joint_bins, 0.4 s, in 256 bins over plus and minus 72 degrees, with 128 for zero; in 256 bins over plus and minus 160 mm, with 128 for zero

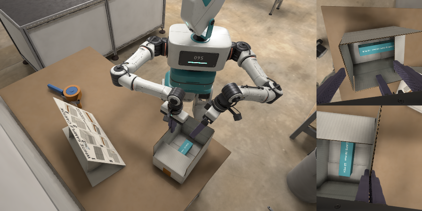R joints 93 31 -86 98 -87 95 102, 459 -116 939, 1 0 -100, -57 -82 0, 3. L joints 87 20 -64 86 92 -98 -57, 486 12 1024, 1 -31 -95, 83 -52 18, 128. Torso joints 326. Base. Camera 1043 -171 1853, -63 -2 -78, -7 100 3

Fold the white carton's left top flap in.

128 128 128 128 128 128 128 0 118 139 128 147 123 135 134 255 128 128 128 128
